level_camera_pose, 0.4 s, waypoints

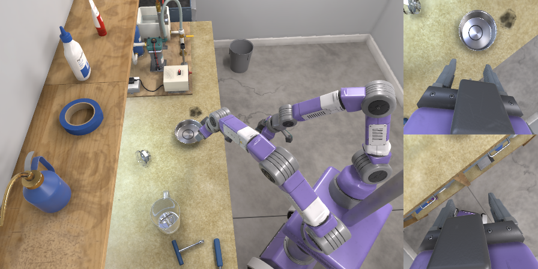R 233 1081 695, -39 91 16, 38 0 93, 80. L -4 1068 707, -29 91 30, 72 0 70, 66. Camera 1245, -1 84 55, 100 1 0
R558770424461591516538500593080 L499767427471591530572500570066

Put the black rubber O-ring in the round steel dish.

L505761409476594523569500572076
